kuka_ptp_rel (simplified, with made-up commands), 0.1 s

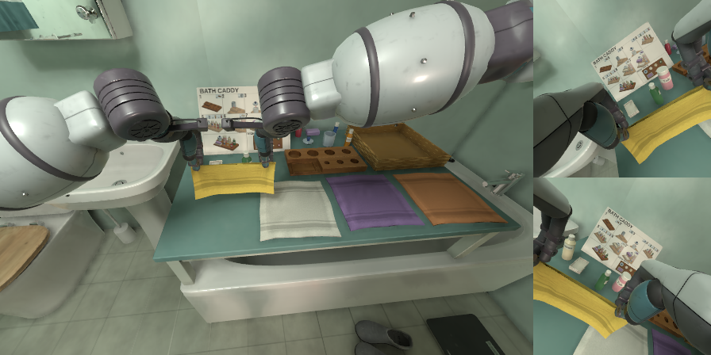R joints -33 142 67 124 59 -72 94, 694 -48 198, 9 0 -100, 100 -1 9, 0, tips 22 46 154, 29 64 155, 7 61 154. L joints 103 51 -63 126 49 -91 65, 695 148 200, 9 0 -100, -100 1 -9, 0, tips 21 -46 153, 28 -65 155, 6 -64 154. Torso joints 369. Base. Head -6 41. Camera 239 -7 526, 75 -8 -66, -10 -100 0

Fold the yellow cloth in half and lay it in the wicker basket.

R: PTP_REL {A1 0.05, A2 -0.06, A3 0.01, A4 0.12, A5 -0.01, A6 -0.05, A7 0.05}
L: PTP_REL {A1 0.03, A2 0.01, A3 0.02, A4 0.11, A5 0.00, A6 -0.08, A7 0.06}
SET_base({forward 1.0, left -15.3, turn_left -0.04})
